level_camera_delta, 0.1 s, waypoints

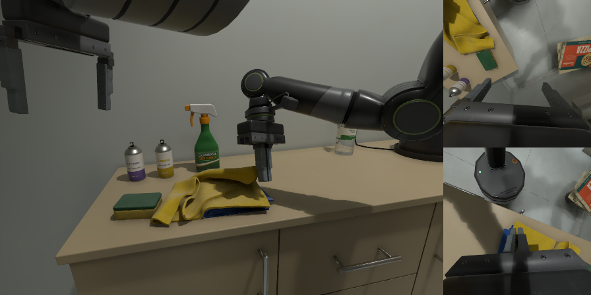R 88 207 450, 2 92 -39, -79 -23 -57, 3. L -225 20 324, -15 99 -4, -37 -9 -92, 110. Camera 286, -1 29 96, 100 4 0

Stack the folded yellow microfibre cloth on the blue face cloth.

R500529486493495490502 L500500500500500500500
